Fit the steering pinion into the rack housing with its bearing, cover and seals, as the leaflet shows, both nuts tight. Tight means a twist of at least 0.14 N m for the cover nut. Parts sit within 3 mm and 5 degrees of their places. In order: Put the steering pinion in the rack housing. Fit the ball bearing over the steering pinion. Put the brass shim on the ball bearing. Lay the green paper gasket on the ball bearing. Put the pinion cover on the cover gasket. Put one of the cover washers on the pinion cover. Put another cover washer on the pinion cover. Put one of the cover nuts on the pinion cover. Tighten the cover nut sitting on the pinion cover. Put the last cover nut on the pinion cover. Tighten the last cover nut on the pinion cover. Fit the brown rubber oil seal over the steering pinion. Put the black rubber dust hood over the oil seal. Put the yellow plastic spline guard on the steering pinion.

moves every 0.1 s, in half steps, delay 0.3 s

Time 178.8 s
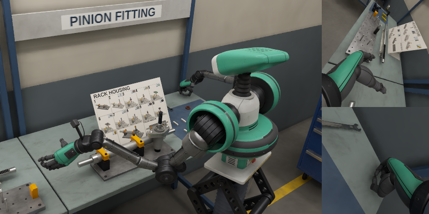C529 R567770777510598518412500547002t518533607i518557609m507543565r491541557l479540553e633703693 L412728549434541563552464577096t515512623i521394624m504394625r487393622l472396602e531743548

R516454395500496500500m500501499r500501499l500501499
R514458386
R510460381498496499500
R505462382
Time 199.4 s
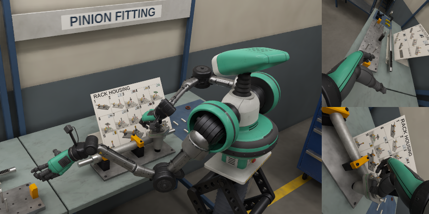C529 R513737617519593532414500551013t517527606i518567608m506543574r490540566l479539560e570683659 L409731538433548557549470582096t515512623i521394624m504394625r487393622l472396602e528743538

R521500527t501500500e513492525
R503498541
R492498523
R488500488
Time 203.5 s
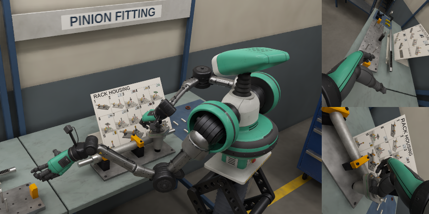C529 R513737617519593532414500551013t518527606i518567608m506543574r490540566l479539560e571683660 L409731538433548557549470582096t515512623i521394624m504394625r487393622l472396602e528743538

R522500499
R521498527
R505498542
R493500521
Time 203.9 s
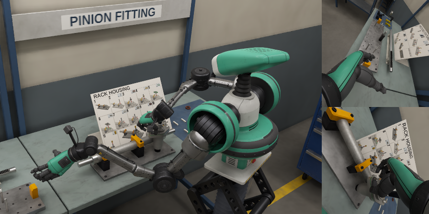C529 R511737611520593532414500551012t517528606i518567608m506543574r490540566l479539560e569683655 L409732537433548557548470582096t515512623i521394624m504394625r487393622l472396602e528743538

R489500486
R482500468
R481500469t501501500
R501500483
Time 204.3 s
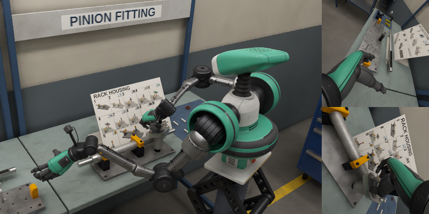C529 R513737617519593532414500551013t517527606i518567608m506543574r490540566l479539560e571682660 L409731538433548557549470582096t515512623i521394624m504394625r487393622l472396602e528743538

R524500500
R521500527
R505500542
R493498521
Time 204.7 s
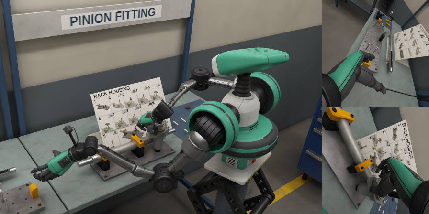C529 R510737612519593532414500551013t517527607i518567608m506543574r490540566l479539560e568683655 L409732537433548557549470582096t515512623i521394624m504394625r487393622l472396602e528743538

R488500488
R484500468
R481500469e483496466
R501500483t502502499
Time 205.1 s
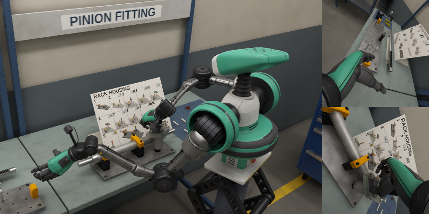C529 R513737617519593532414500551013t517527607i518567608m506543574r490540566l479539560e571683660 L409731538433548557549470582096t515512623i521394624m504394625r487393622l472396602e528743538

R524500500
R523500526
R503500541
R490500522
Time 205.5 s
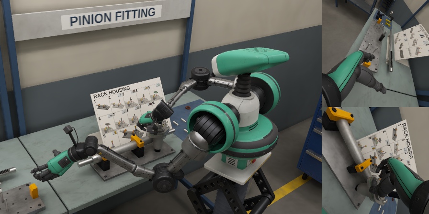C529 R510737612520593532414500551013t517527607i518567608m506543574r490540566l479539560e568683655 L409732538433548557549470582096t515512623i521394624m504394625r487393622l472396602e528743538

R488500488
R484500468
R481500469t501501500
R501500483
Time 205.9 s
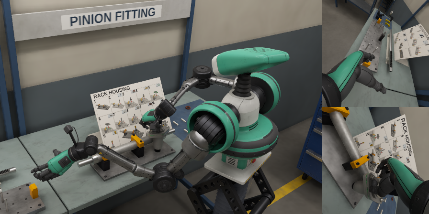C529 R513738617519593532414500551013t517527606i518567608m506543574r490540566l479539560e571683660 L409731538433548557549470582096t515512623i521394624m504394625r487393622l472396602e528743538

R524500500
R522498525
R503498541e516490532
R493498521
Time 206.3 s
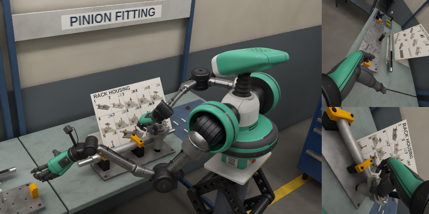C529 R511738611520593532414500551013t517527607i518567608m506543574r490540566l479539560e569683655 L409732537433548557549470582096t515512623i521394624m504394625r487393622l472396602e528743538

R490500489
R484500468
R481500469
R501500483t502502499
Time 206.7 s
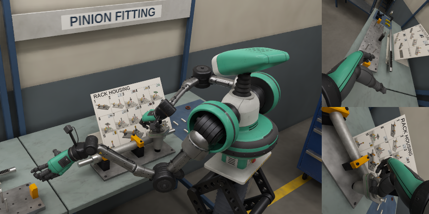C529 R513737617519593532414500551013t517527607i518567608m506543574r490540566l479539560e571682660 L409731538433548557549470582096t515512623i521394624m504394625r487393622l472396602e528743538

R524500500
R523500526
R503500541t499500500
R490500522t499500500
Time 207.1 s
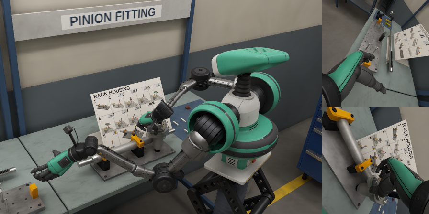C529 R511737611520593532414500551013t517527607i518567608m506543574r490540566l479539560e568683655 L409732537433548557549470582096t515512623i521394624m504394625r487393622l472396602e528743538

R488500488
R484500468
R482500468t503500500
R499500482t503501499e493494486
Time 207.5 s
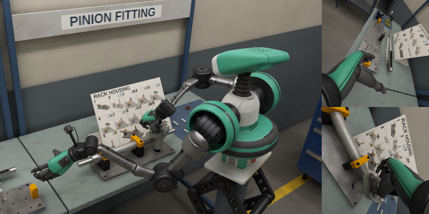C529 R513738617519593532414500551013t517527606i518567608m506543574r490540566l479539560e571683660 L409731538433548557549470582096t515512623i521394624m504394625r487393622l472396602e528743538

R522500499
R521498527
R505500542t499500500
R493500521
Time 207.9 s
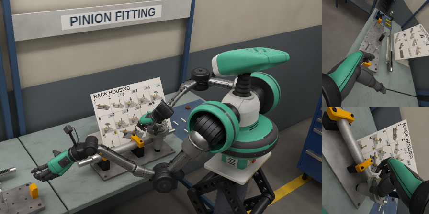C529 R511738611520593532414500551013t518527607i518567608m506543574r490540566l479539560e569683655 L409732537433548557549470582096t515512623i521394624m504394625r487393622l472396602e528743538

R488500488
R484500468
R481500469t502501500
R499500482t503501500
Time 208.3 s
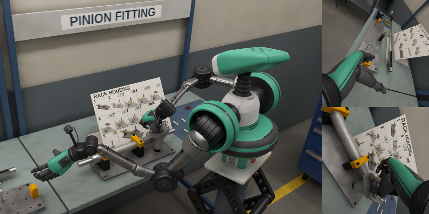C529 R513738617519593532414500551013t517527606i518567608m506543574r490540566l479539560e571682660 L409731538433548557549470582096t515512623i521394624m504394625r487393622l472396602e528743538

R522500499
R522500525t501500500
R505498542
R493498521t499500500
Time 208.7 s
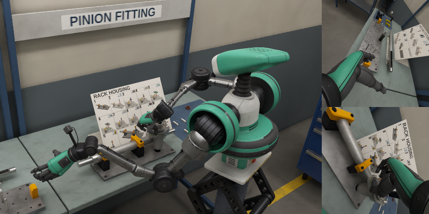C529 R510738612519593532414500551013t517527607i518567608m506543574r490540566l479539560e569683655 L409732538433548557549470582096t515512623i521394624m504394625r487393622l472396602e529743538

R488498488
R484500468t500501499
R481500469e484494468
R499500488
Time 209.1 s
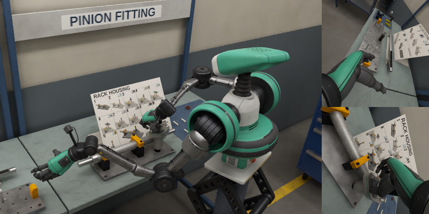C529 R513738617519593532414500551013t518527607i518567608m506543574r490540566l479539560e571683660 L409731538433548557549470582096t515512623i521394624m504394625r487393622l472396602e528743538

R520500505
R524500511
hold
hold
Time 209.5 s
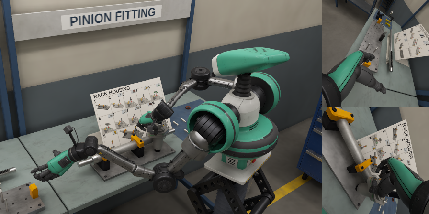C529 R510738612519593532414500551013t517527606i518567608m506543574r490540566l479539560e569682655 L409732538433548557549470582096t515512623i521394624m504394625r487393622l472396602e528743538

hold
hold
hold
R502498501
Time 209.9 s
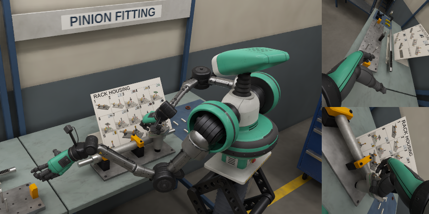C529 R514738613519593532414500551012t517528606i518567608m506543574r490540566l479539560e570683658 L409731538433548557549470582096t515512623i521394624m504394625r487393622l472396602e528743538

hold
hold
hold
R496500518
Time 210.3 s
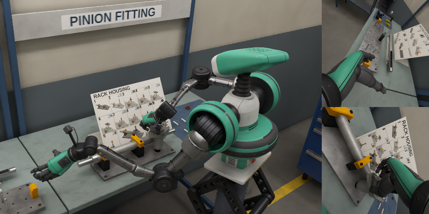C529 R513738613520593532414500551012t517528606i518567608m506543574r490540566l479539560e570683658 L409732538433548557549470582096t515512623i521394624m504394625r487393622l472396602e528743538

R494500532
R493498516
R491498487
R484500468t500501500
R481500469
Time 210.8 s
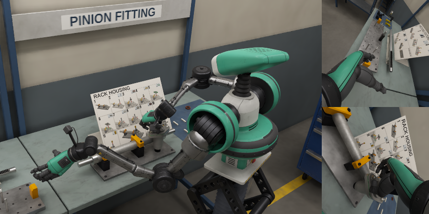C529 R513738615520593532414500551012t517528606i518567608m506543574r490540566l479539560e571683660 L409732538433548557549470582096t515512623i521394624m504394625r487393622l472396602e528743538

R501500483
R522500499t501501499
R522500525
R505500542
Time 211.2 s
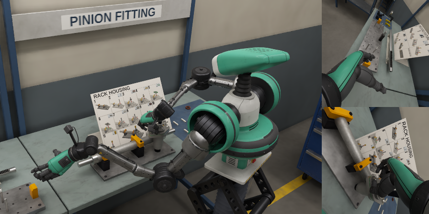C529 R511737612519593532414500551013t517527607i518567608m506543574r490540566l479539560e569683656 L409731538433548557549470582096t515512623i521394624m504394625r487393622l472396602e528743538

R492500523
R488500488
R484500467e484494468
R482500468t502501500
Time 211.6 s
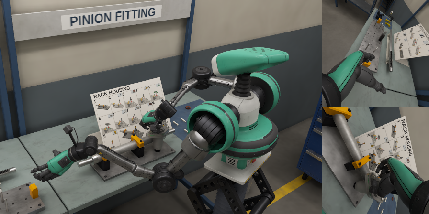C529 R513737616519593532414500551012t517528606i518567608m506543574r490540566l479539560e571683660 L409731538433548557549470582096t515512623i521394624m504394625r487393622l472396602e528743538

R499500482t502501500
R522500499
R522498525
R505498542
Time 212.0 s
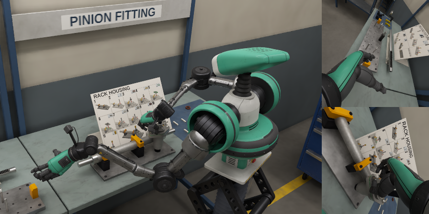C529 R511737612519593532414500551013t517527607i518567608m506543574r490540566l479539560e569682656 L409731538433548557549470582096t515512623i521394624m504394625r487393622l472396602e528743538

R492500523
R488500488
R484500468
R482500468
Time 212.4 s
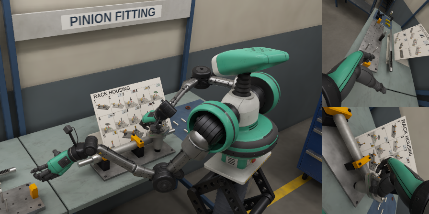C529 R513737616519593532414500551012t517528606i518567608m506543574r490540566l479539560e571683660 L409731538433548557549470582096t515512623i521394624m504394625r487393622l472396602e528743538

R502500481t502502499
R522500499
R521500527
R505500542
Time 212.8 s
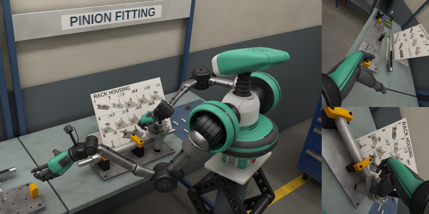C529 R511737613519593532414500551014t516526607i518567608m506543574r490540566l479539560e569683656 L409731538433548557549470582096t515512623i521394624m504394625r487393622l472396602e528743538

R493500521
R488500488e491494485
R484500468
R481498469
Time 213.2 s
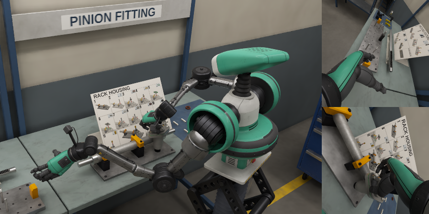C529 R513738616519593532414500551012t518528606i518567608m506543574r490540566l479539560e571683660 L409731538433548557549470582096t515512623i521394624m504394625r487393622l472396602e528743538

R501500483
R524500500
R523500526
R503498541
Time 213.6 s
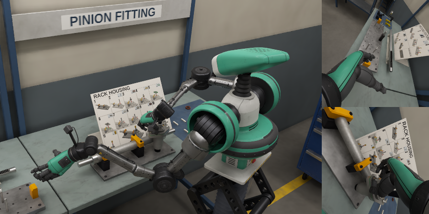C529 R511738613519593532414500551014t517526607i518567608m506543574r490540566l479539560e569683656 L409731538433548557549470582096t515512623i521394624m504394625r487393622l472396602e528743538

R490500522
R488500488
R484500468
R482500468
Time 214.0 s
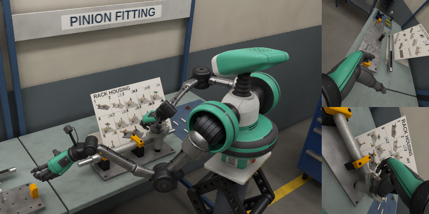C529 R513738616519593532414500551012t517528606i518567608m506543574r490540566l479539560e571683660 L409731538433548557549470582096t515512623i521394624m504394625r487393622l472396602e528743538

R502500481
R524500500
R521500527e513492525
R503500541
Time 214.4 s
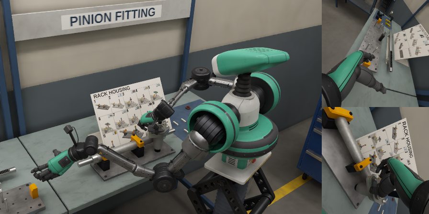C529 R511738613519593532414500551014t516526607i518567608m506543574r490540566l479539560e569683656 L409731538433548557549470582096t515512623i521394624m504394625r487393622l472396602e528743538

R493498521
R490500489
R483500470
R481500469
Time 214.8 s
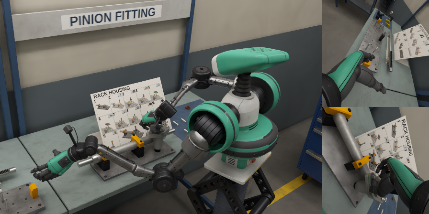C529 R513738616519593532414500551012t517528606i518567608m506543574r490540566l479539560e571682659 L409731538433548557549470582096t515512623i521394624m504394625r487393622l472396602e528742538

R501500483
R524500500
R522500525
R503498541
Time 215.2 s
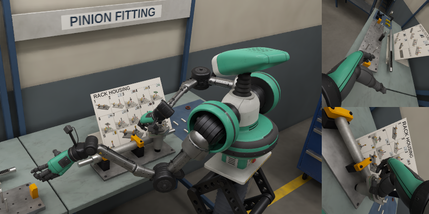C529 R511738612520593532414500551014t517526607i518567608m506543574r490540566l479539560e569683656 L409732538433548557549470582096t515512623i521394624m504394625r487393622l472396602e529743538

R491498520
R488500488
R484500468
R483500470t502501500
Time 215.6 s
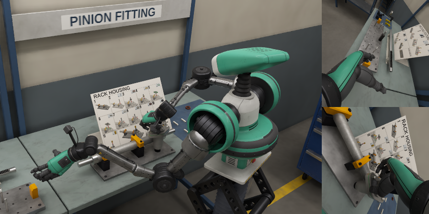C529 R513738616519593532414500551012t517528606i518567608m506543574r490540566l479539560e571683660 L409731538433548557549470582096t515512623i521394624m504394625r487393622l472396602e528743538

R501500483
R522500499t501502499e503494508
R522500525
R505500542
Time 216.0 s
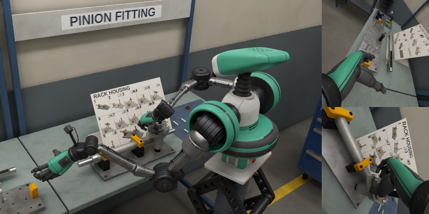C529 R511738612519593532414500551014t517526607i518567608m506543574r490540566l479539560e569683656 L409731538433548557549470582096t515512623i521394624m504394625r487393622l472396602e528743538

R493500521
R488500488
R482500468
R481500469t502501500
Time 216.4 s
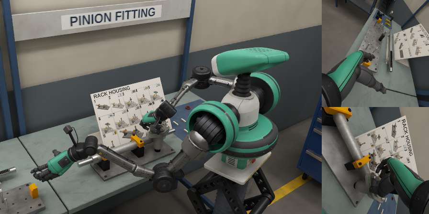C529 R513738616519593532414500551012t518528606i518567608m506543574r490540566l479539560e571683660 L409731538433548557549470582096t515512623i521394624m504394625r487393622l472396602e528743538

R500500480
R522500499
R522500525
R505498542
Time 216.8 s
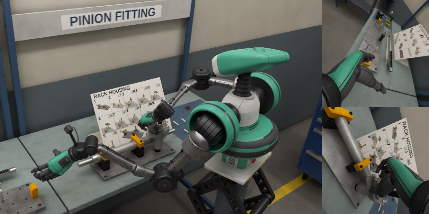C529 R511738613519593532414500551014t517526607i518567608m506543574r490540566l479539560e569683656 L409731538433548557549470582096t515512623i521394624m504394625r487393622l472396602e528743538

R493498521
R488500488
R484500468e484496468
R481500469
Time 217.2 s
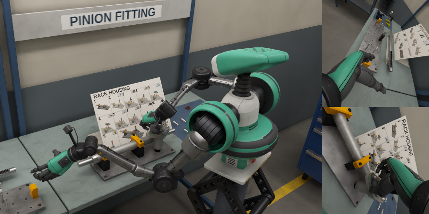C529 R513738616519593532414500551012t517527606i518567608m506543574r490540566l479539560e571683660 L409731538433548557549470582096t515512623i521394624m504394625r487393622l472396602e528743538

R501500483
R522502499
R522500525
R503498541
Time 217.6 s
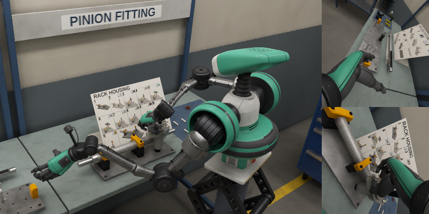C529 R511738613519593532414500551014t517526607i518567608m506543574r490540566l479539560e569683656 L409731538433548557549470582096t515512623i521394624m504394625r487393622l472396602e528743538

R492498523
R488500488
R484500468
R481500469
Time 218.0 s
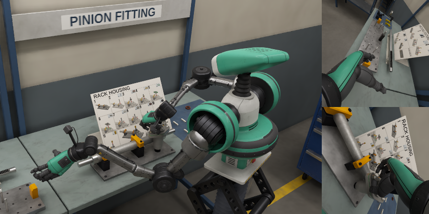C529 R513738615519593532414500551012t517528606i518567608m506543574r490540566l479539560e571683659 L409732538433548557549470582096t515512623i521394624m504394625r487393622l472396602e528743538

R499500488
R520500505t501502499
R524500511
R514498504
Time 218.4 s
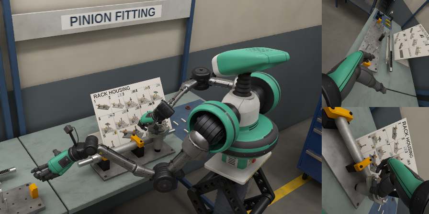C529 R511738612519593532414500551014t517526607i518567608m506543574r490540566l479539560e569683656 L409731538433548557549470582096t515512623i521394624m504394625r487393622l472396602e528743538

hold
hold
R498500499
hold
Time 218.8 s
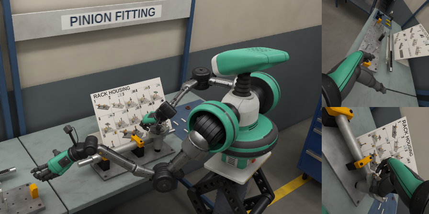C529 R514738613519593532414500551012t518528606i518567608m506543574r490540566l479539560e570684658 L409731538433548557549470582096t515512623i521394624m504394625r487393622l472396602e528743538

hold
R501500503
hold
hold
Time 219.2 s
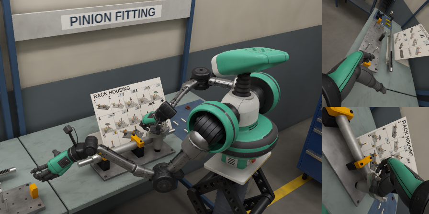C529 R513738613519593532414500551012t518528606i518567608m506543574r490540566l479539560e570684658 L409732538433548557549470582096t515512623i521394624m504394625r487393622l472396602e528743538

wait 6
R501498498
hold
hold
R500500500
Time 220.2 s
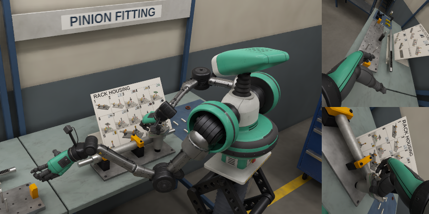C529 R514738613519593532414500551012t518528606i518567608m506543574r490540566l479539560e570684658 L409732538433548557549470582096t515512623i521394624m504394625r487393622l472396602e528743538

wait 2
R498500519e503490508
R495500531
R493498516
R491498487
R483500470t500501500
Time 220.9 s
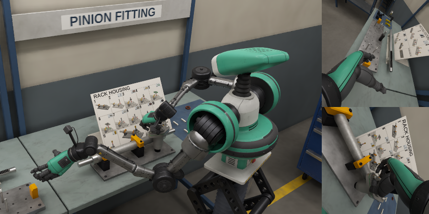C529 R513738615520593532414500551012t518528606i518567608m506543574r490540566l479539560e570683658 L409732538433548557549470582096t515512623i521394624m504394625r487393622l472396602e528743538

R481500469
R500500480
R523502497t502502499
R522500525t501500500
